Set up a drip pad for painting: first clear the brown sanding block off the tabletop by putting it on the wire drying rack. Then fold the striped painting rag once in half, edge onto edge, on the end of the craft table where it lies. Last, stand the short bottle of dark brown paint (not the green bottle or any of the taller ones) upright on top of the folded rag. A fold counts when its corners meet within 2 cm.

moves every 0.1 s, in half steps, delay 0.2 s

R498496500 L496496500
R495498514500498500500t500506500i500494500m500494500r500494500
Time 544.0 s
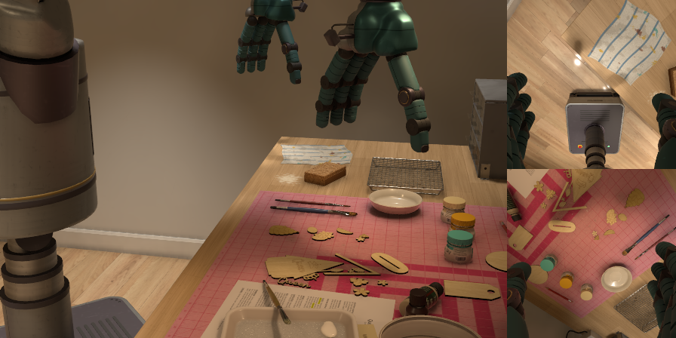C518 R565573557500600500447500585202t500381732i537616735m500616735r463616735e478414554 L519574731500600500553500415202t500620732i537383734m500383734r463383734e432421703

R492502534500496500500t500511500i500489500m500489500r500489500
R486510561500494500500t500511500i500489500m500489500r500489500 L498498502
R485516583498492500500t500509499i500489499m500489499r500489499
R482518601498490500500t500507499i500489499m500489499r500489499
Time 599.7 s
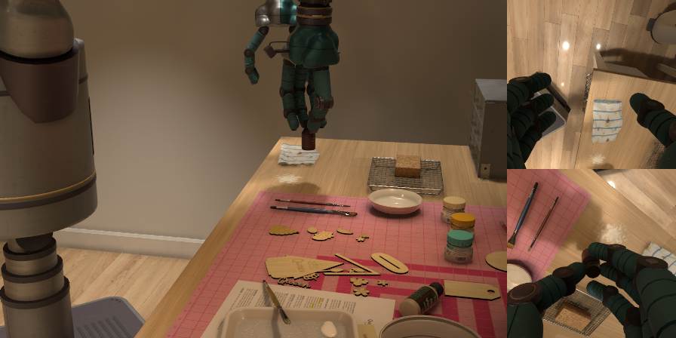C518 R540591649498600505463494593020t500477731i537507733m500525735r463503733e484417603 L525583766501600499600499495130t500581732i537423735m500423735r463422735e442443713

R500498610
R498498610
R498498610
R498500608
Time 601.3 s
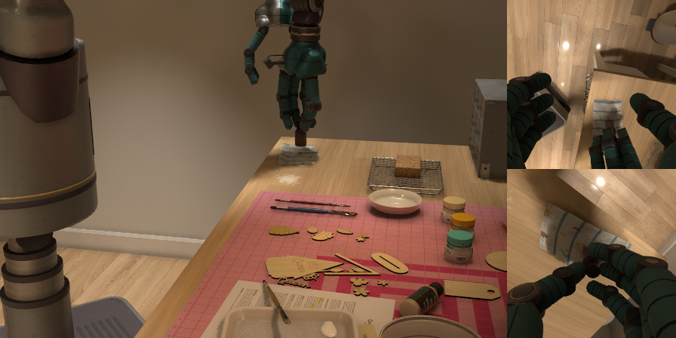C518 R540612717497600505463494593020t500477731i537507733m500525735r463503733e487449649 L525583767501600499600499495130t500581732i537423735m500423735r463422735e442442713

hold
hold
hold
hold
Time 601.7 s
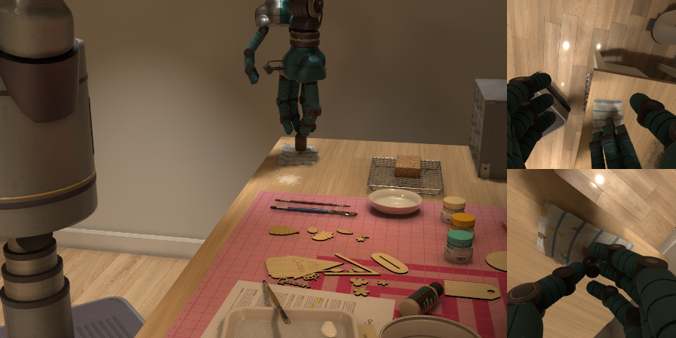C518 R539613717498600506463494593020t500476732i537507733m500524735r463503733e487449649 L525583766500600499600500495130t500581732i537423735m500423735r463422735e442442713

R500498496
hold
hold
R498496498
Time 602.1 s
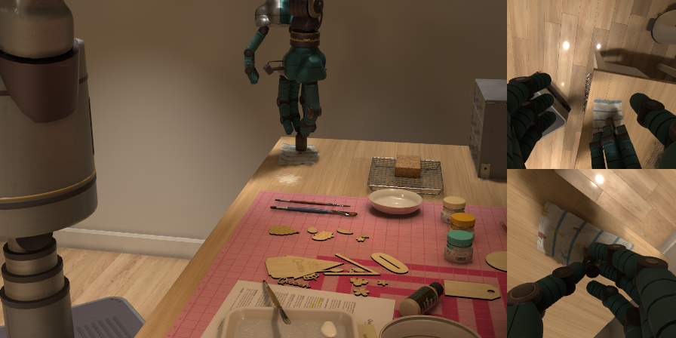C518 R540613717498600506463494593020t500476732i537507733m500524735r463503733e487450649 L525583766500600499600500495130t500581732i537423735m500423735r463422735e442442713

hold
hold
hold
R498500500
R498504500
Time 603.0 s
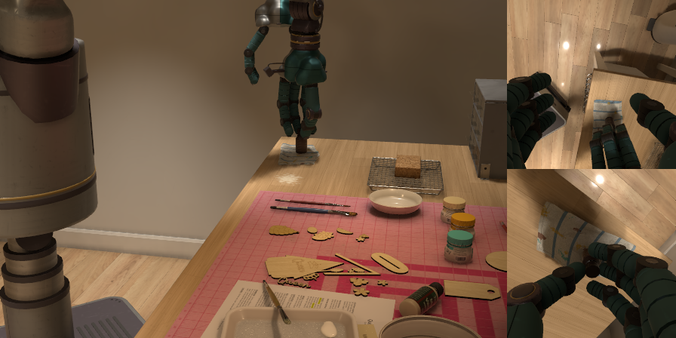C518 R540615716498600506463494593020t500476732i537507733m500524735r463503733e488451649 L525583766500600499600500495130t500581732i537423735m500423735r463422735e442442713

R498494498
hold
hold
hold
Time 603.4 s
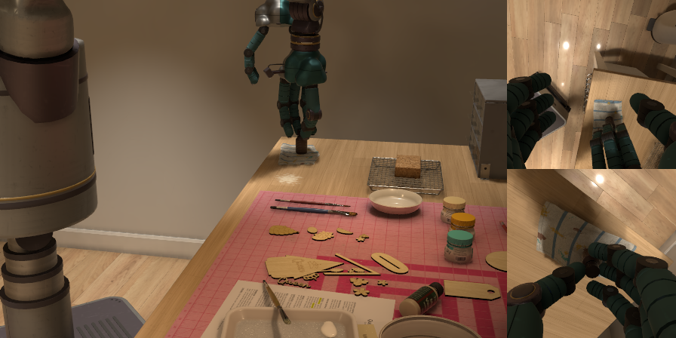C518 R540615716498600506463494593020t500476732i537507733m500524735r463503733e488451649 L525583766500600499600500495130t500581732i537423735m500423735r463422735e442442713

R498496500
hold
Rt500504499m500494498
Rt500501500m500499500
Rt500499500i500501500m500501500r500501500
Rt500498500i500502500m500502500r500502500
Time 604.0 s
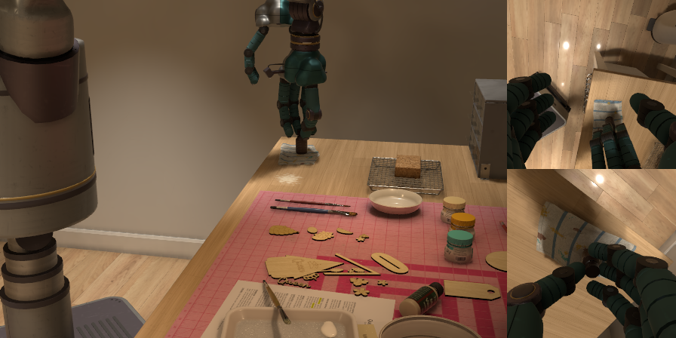C518 R540615716498600506463494593021t500476732i537507733m500524735r463503733e488451649 L525583766500600499600500495130t500581732i537423735m500423735r463422735e442442713

Rt500497500i500503500m500502500r500503500
Rt500497500i500504500m500502500r500504500
Rt500493500i500512501m500506500r500512501
Rt500488499i500518500m500511499r500516500
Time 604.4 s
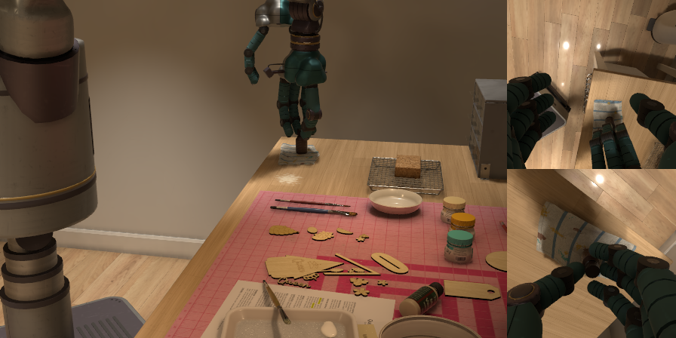C518 R540615716498600506463494593026t500473732i537510733m500527735r463506733e488451649 L525583766500600499600500495130t500581732i537423735m500423735r463422735e442442713

Rt500488500i500518501m500511499r500525501
Rt500493500i500515501m500506500r500519501
Rt500499500i500509501m500501500r500513501
Rm500497500
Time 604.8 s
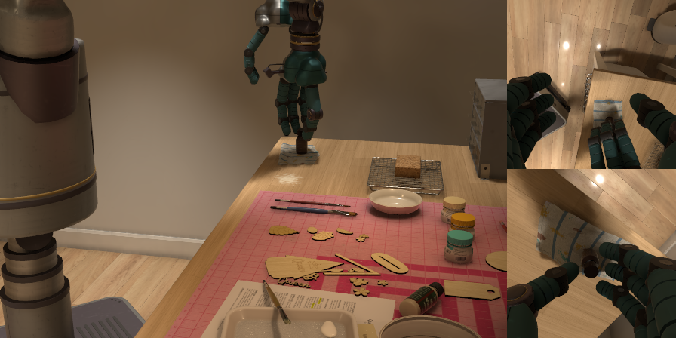C518 R540615716498600506463494593047t500462732i537529734m500537734r463528734e488451649 L525583766500600499600500495130t500581732i537423735m500423735r463422735e442442713

R498488500r500502500
R498470500i500501500m500497500
R498444498
R498422496
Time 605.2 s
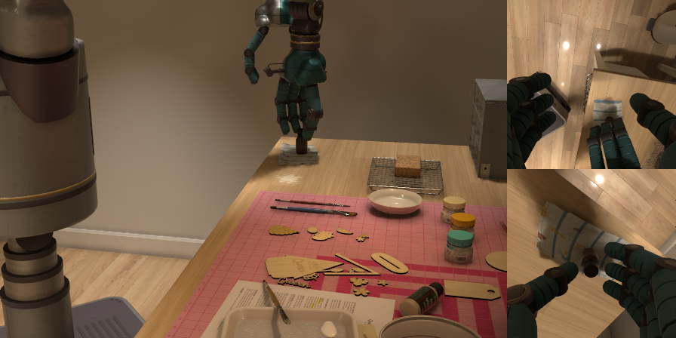C518 R540613717498600506463494593044t500463732i537533735m500535734r463533734e487449648 L525583766500600499600500495130t500581732i537423735m500423735r463422735e442442713

R499410486
R496414466
R495426442
R495444420
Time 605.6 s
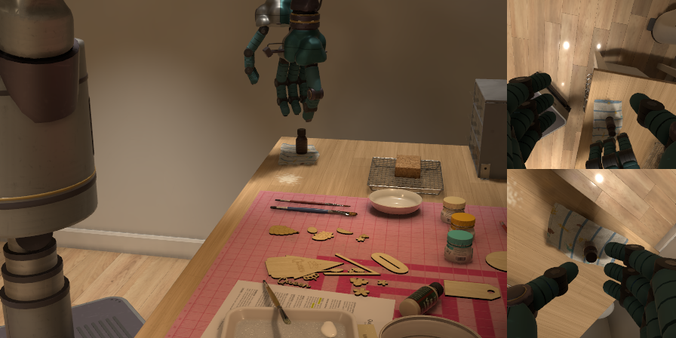C518 R540596713499600507463494593043t500463732i537534735m500534735r463533734e484436642 L525583766500600499600500495130t500581732i537423735m500423735r463422735e442443713

R495458408
R496466404
R496466406
R493466409
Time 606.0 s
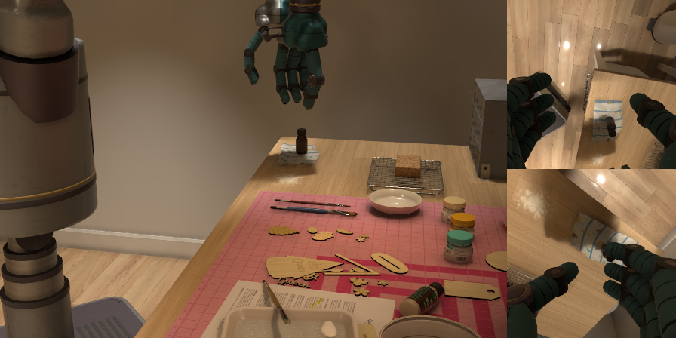C518 R539587695499600507463493592043t500463732i537534735m500534735r463533734e482424628 L525583766500600499600500495130t500581732i537423735m500423735r463422735e442443713

R495472422
R495478442
R496486462
R497492482
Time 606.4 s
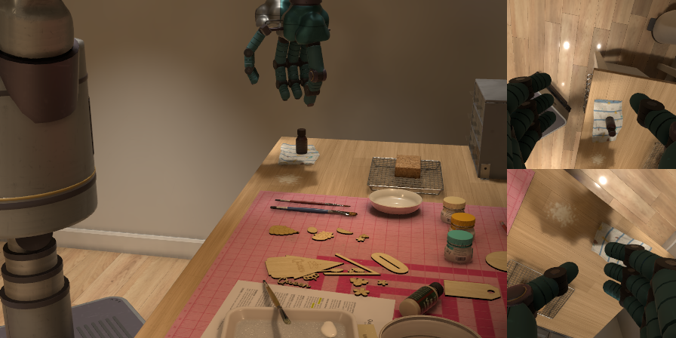C518 R538581679499600508462493592043t500463732i537534735m500534735r463533734e480416616 L525583766500600499600500495130t500581732i537423735m500423735r463422735e442443713

hold
hold
hold
hold
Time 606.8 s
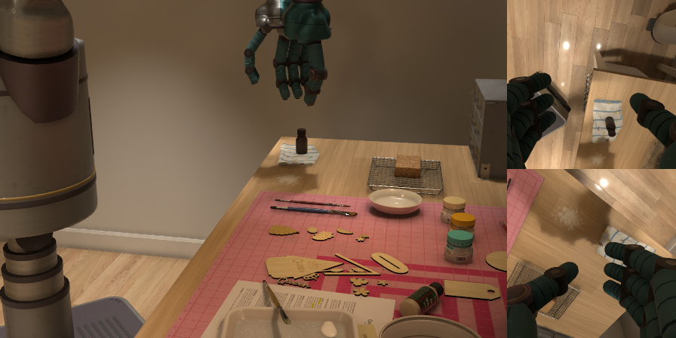C518 R538580677498600506463493593043t500463732i537534735m500534735r463533734e480416615 L525583766500600499600500495130t500581732i537423735m500423735r463422735e442443713

hold
hold
R496496502
hold
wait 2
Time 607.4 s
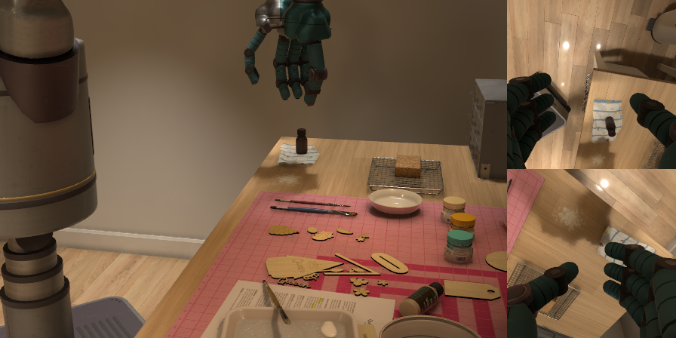C518 R538580677498600506463494593043t500463732i537534735m500534735r463533734e480416615 L525583766500600499600500495130t500581732i537423735m500423735r463422735e442443713

hold
hold
hold
hold
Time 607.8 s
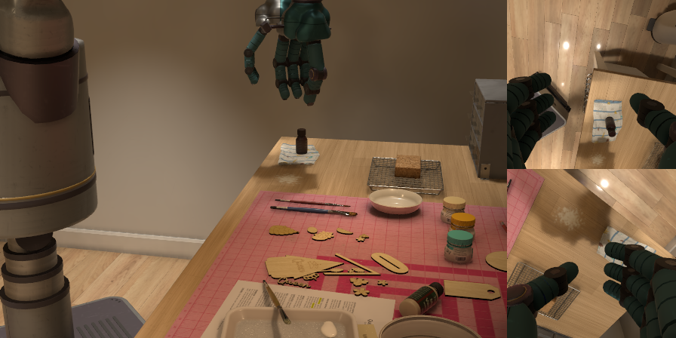C518 R538580677498600506463494593043t500463732i537534735m500534735r463533734e480416615 L525583766500600499600500495130t500581732i537423735m500423735r463422735e442443713

hold
hold
hold
hold
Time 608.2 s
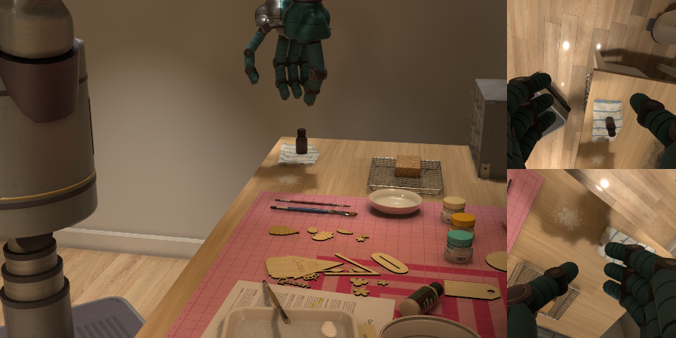C518 R538580677498600506463494593043t500463732i537534735m500534735r463533734e480416615 L525583766500600499600500495130t500581732i537423735m500423735r463422735e442443713

done
